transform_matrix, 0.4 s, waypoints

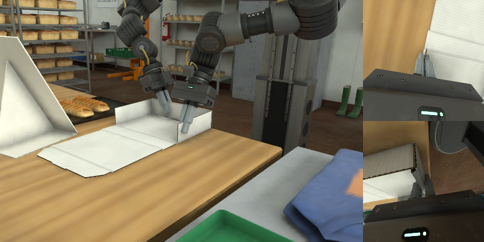R 388 -186 31, -3 47 -88, -100 -7 0, 9. L 519 -14 38, 45 3 -89, 7 -100 0, 2. Base. Camera 1137 483 305, -74 -60 -30, -64 77 3
right matrix: 0.058 -0.998 -0.032 0.388 -0.878 -0.066 0.474 -0.186 -0.475 0.001 -0.880 0.031; gripper: 0.009
left matrix: 0.889 0.066 0.454 0.519 0.059 -0.998 0.031 -0.014 0.455 -0.001 -0.891 0.038; gripper: 0.002
base: 0.000 0.000 0.000

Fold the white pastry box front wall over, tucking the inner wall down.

right matrix: 0.064 -0.997 -0.038 0.388 -0.866 -0.074 0.495 -0.185 -0.497 0.002 -0.868 0.021
left matrix: 0.889 0.067 0.454 0.519 0.059 -0.998 0.031 -0.015 0.455 -0.001 -0.890 0.037; gripper: 0.000
